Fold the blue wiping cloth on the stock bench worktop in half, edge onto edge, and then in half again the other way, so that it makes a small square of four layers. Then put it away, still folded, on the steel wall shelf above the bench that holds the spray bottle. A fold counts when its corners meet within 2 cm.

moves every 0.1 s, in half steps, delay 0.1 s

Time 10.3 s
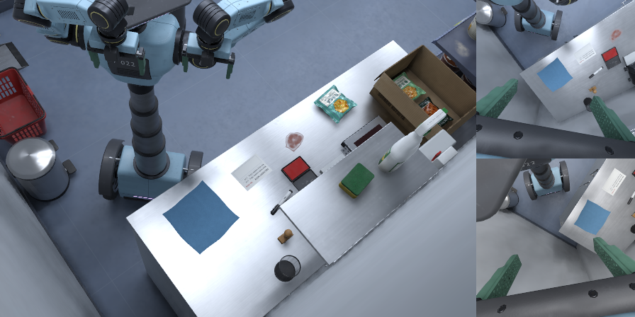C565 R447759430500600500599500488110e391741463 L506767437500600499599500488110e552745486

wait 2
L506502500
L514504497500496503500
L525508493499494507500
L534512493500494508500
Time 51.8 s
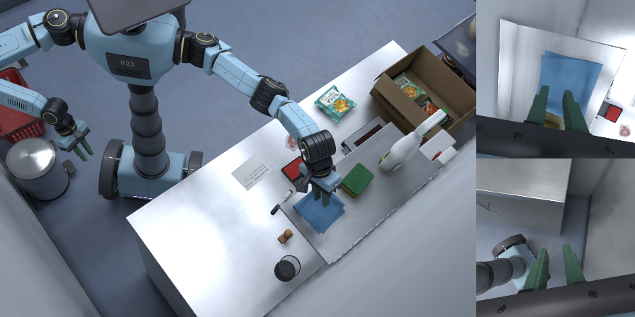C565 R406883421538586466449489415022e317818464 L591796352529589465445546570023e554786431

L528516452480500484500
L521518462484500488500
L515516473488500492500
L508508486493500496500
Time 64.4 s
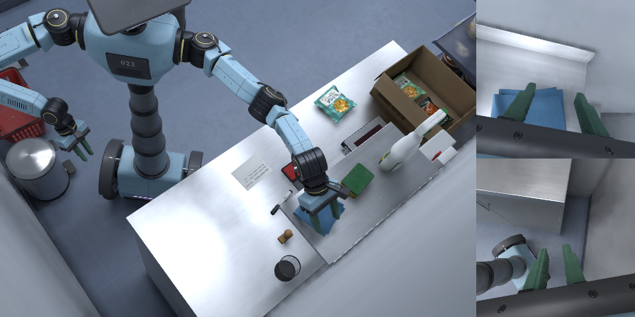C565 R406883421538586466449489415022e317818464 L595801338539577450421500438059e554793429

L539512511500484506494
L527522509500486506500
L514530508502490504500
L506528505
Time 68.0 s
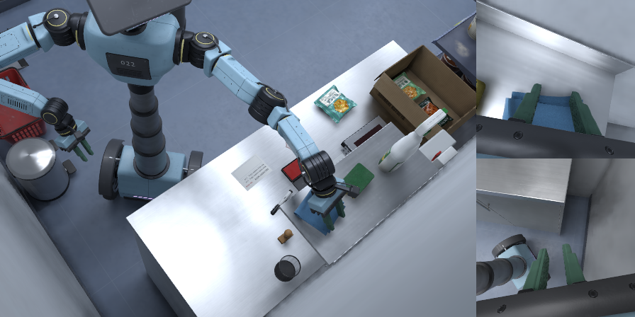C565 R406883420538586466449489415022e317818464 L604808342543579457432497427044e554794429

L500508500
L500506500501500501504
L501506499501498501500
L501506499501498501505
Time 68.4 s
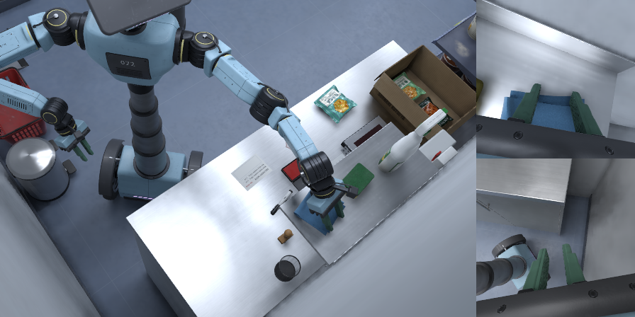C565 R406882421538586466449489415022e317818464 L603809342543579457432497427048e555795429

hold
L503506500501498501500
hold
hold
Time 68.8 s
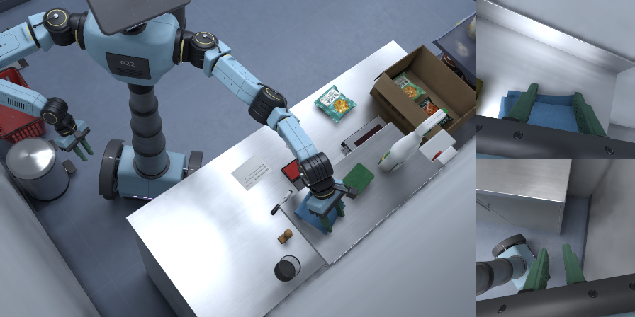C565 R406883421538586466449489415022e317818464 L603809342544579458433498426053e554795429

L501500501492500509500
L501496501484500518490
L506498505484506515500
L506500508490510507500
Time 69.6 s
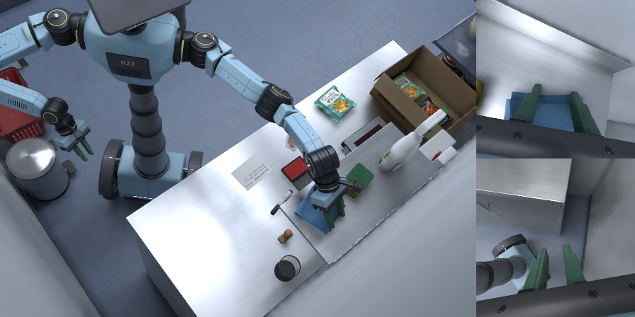C565 R406882421538586466449489415022e316818464 L604808343537579451430489429043e559797433

L503508500507500493500
L503506500504500498503
L501506499
L501506496500498500504
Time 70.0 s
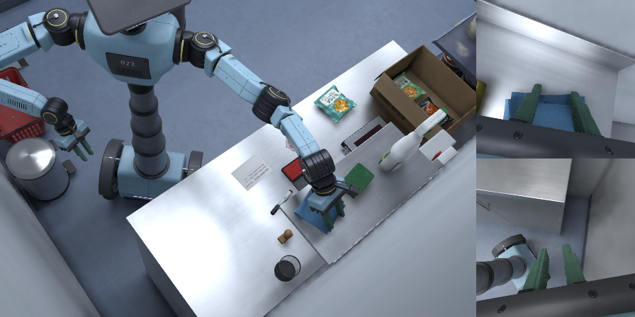C565 R406882421538586466449489415022e317818464 L604809343542579456430497429046e557796431

L500506494
L498506496501498501500
L500506497501498501500
hold
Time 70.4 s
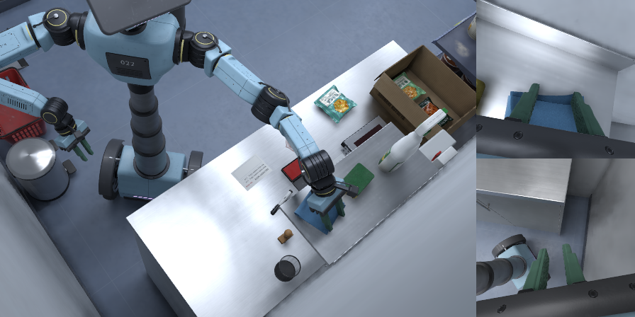C565 R406882421538586466449489415022e317818464 L603809342542579456430497428049e556796430

hold
hold
L500502497
L500498497
L500490497
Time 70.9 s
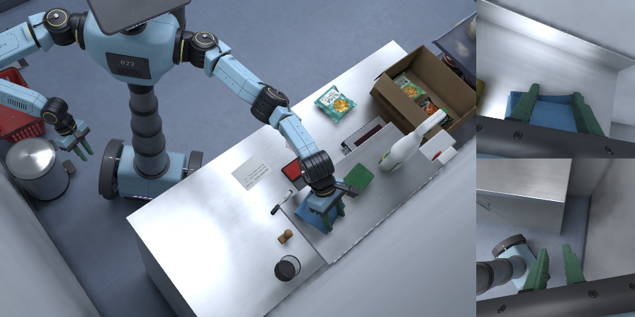C565 R406883421538586466449489415022e317818464 L603809342543579456431498428049e556796430

L499478499500500500505
L493462499499502499500
L483454498498506496507
L469464498496512493500
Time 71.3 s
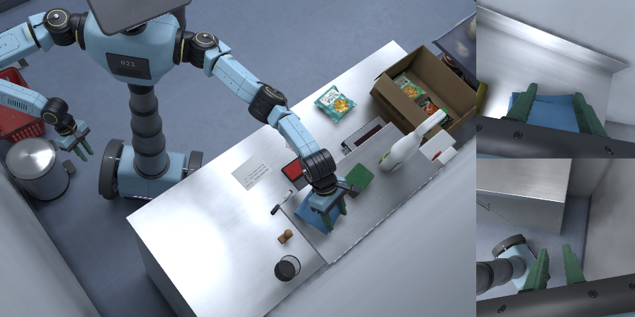C565 R406883421538586466449489415022e317818464 L603804342542579456430497428054e553792429

L455478502494516492503e539544523
L458492507496514493500e536542520
L466496507497508494500
L479498505
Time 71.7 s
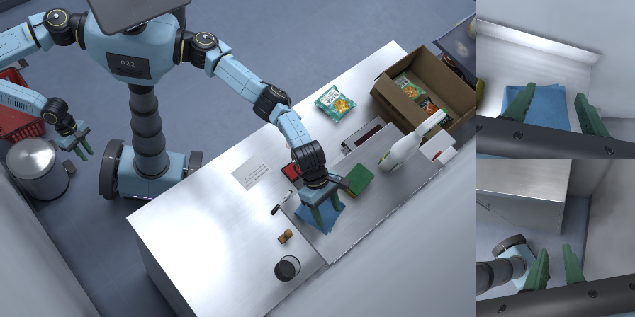C565 R406882421538586466449489415022e317818464 L595799342542575449424499435060e559797432

L492500500500502500500
hold
hold
L513502498501492501495
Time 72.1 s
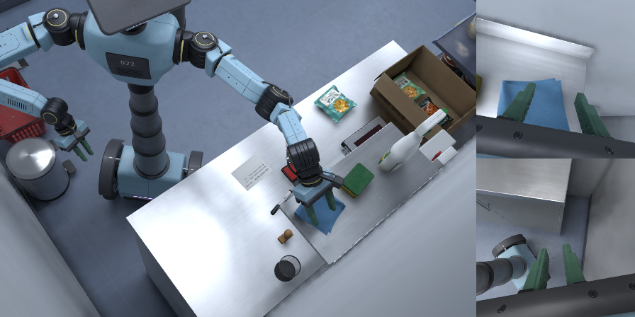C565 R406883421538586466449489415022e317818464 L592799343542575448422500437060e560798433

L525504496504484501486
L534508490504476501500
L536514490504470501491
L528518496506472503500
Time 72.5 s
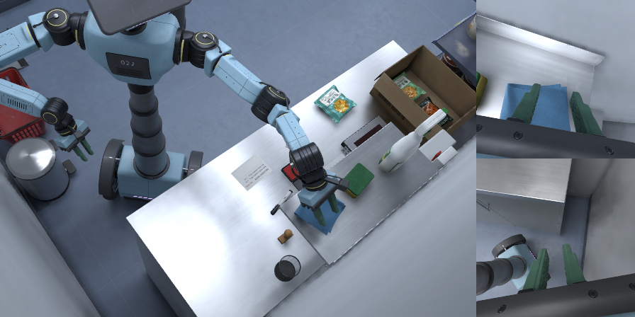C565 R406883421538586466449489415022e317818464 L597800342546576455430500429046e555795430

L516518501504474501500
L510518504503478500500e430458473
L507524501503486500500e463486487
L503522500e521522506
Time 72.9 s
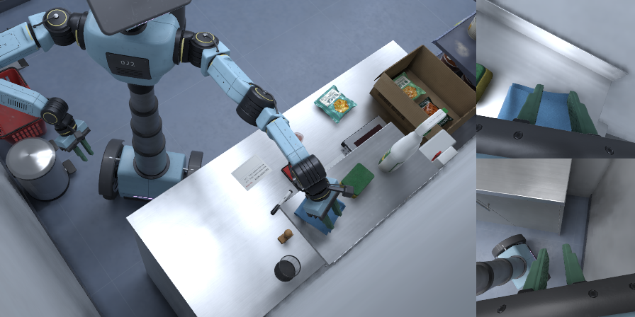C565 R406883421538586466449489415022e317818464 L601804341552578467444502417037e542786423

L504518501e534526510
Le513512507
hold
hold
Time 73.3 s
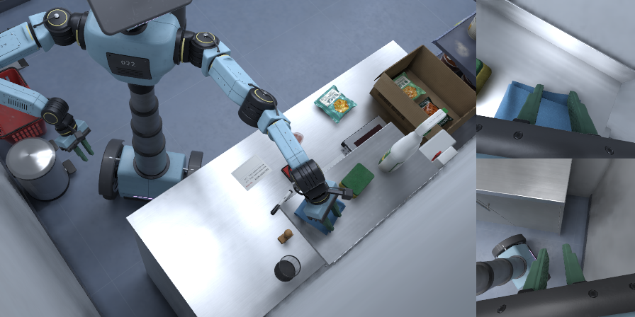C565 R406883421538586466449489415022e316818464 L602808342553579469447503415037e545789424

L497502500
L500508503
L503512503
R500500500 L500510500
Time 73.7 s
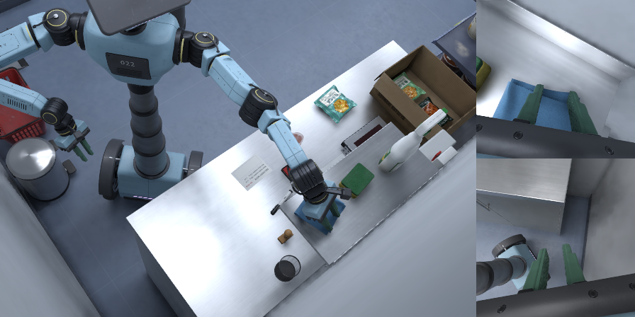C565 R406882420538586466449489415022e316818464 L601808342553579469446503416037e547791425

L497506500500500500497
L500506500500500500504
L504506501500502500500
L506506503500504500505
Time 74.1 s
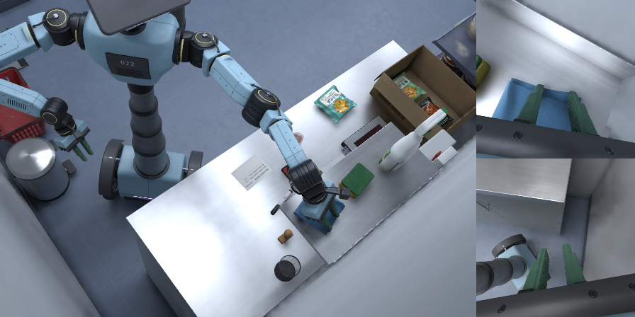C565 R406882421538586466449489415022e316818464 L601809342554578468446503416041e549792426

L507506504
L506506503501502501500
L504506501501502501500
L504504501
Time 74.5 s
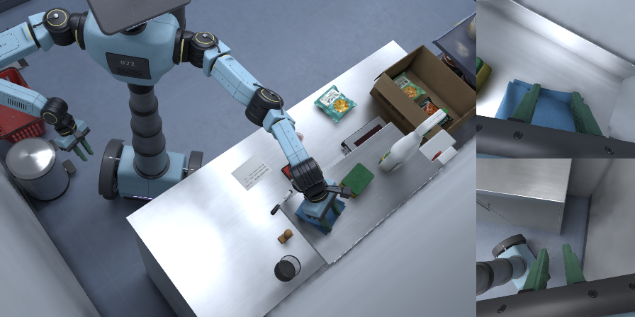C565 R406882421538586466449489415022e316818464 L602809343553578467444502417046e551793427

L504500501500500500500
L503496500
L501486499
L499476499500502500504
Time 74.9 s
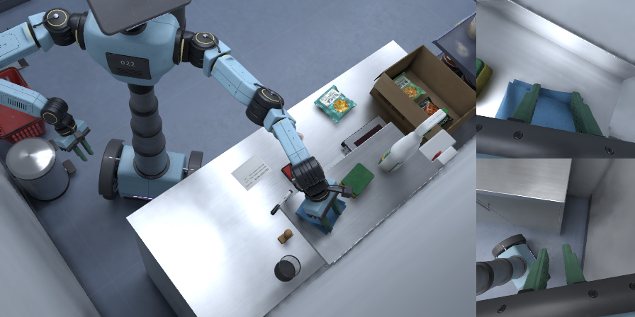C565 R406882421538586466449489415022e316818464 L602808343553578466444502417046e551793427

L492466506500504500500
L485464510499506499500
L480470506496514499500
L479482502496524499507
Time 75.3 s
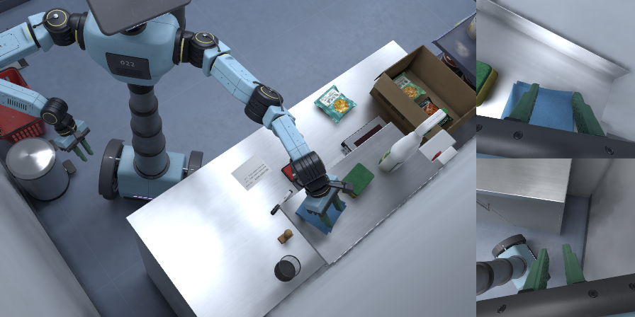C565 R406882420538586466449489415022e317818464 L600802344552578465442502419050e551790428

L476490497496528499500
L474492492496526499503
L474496492496522499500
L477498492496518499500
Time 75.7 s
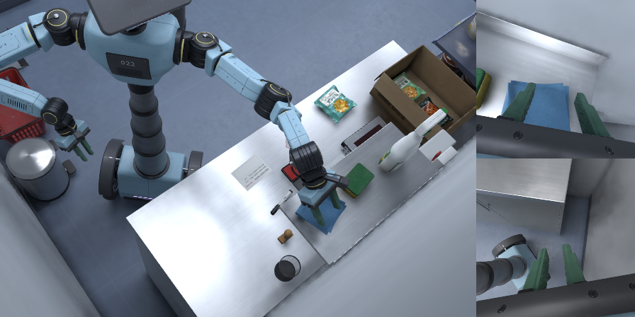C565 R406882421538586466449489415022e316818464 L595799343545576453428500431060e559794433

L487500496
hold
hold
L485488516500500500508
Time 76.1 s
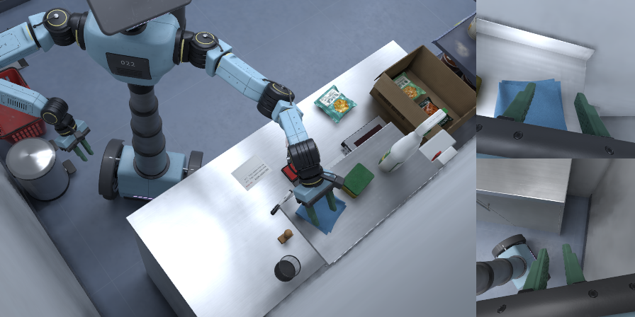C565 R406882420538586466449489415022e316818464 L592798342542575448423499437060e561796435

L467476535500500500521
L450470557
L438474573500500500503
L432482582
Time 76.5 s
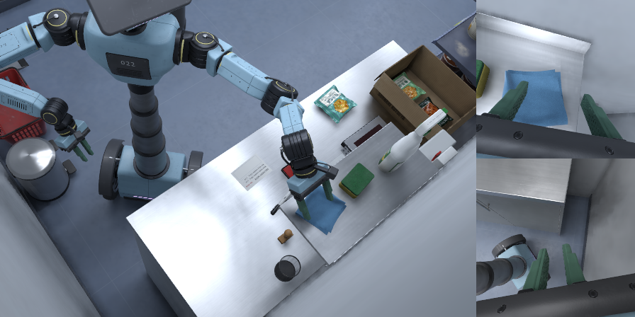C565 R406882420538586466449489415022e316818464 L586794349542574448423499437081e565797439

L432490585501500501504
L434494589
L437494589
L446496576
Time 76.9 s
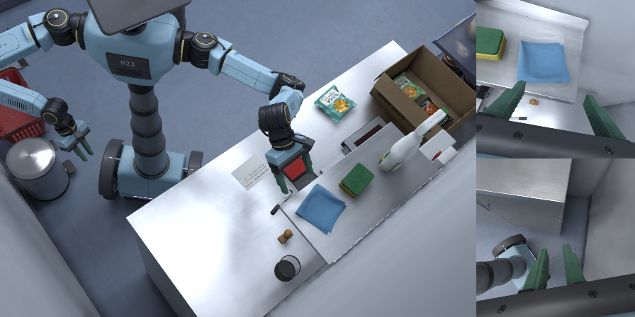C565 R406882420538586466449489415022e317818464 L571791367542574447422499437088e572799448

L460500555e512494522
L478502529e506488514
L492502509501500501505e503492508
Le500500500
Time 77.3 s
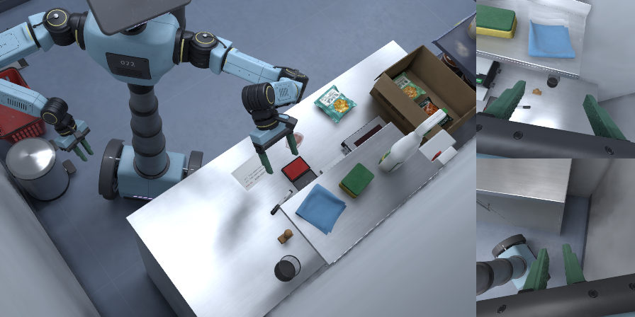C565 R406882421538586466449489415022e317818464 L562791379542574448423499437088e575799452

L500500500501500501497
hold
hold
hold
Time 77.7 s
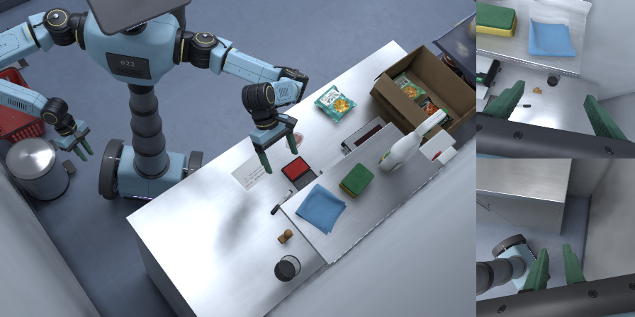C565 R406882420538586466449489415022e316818464 L562791380542575448423499437090e575799452

hold
hold
hold
hold
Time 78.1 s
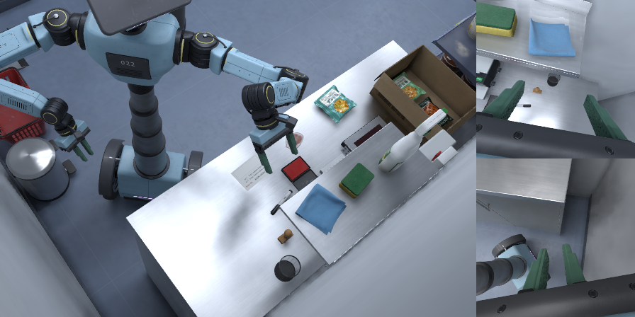C565 R406882420538586466449489415022e316818464 L562791380542575448423499437090e575799452

hold
hold
hold
hold
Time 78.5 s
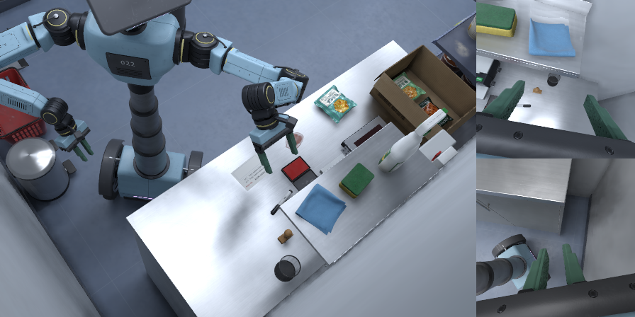C565 R406882420538586466449489415022e316818464 L562791380542575448423499437090e575799452

done
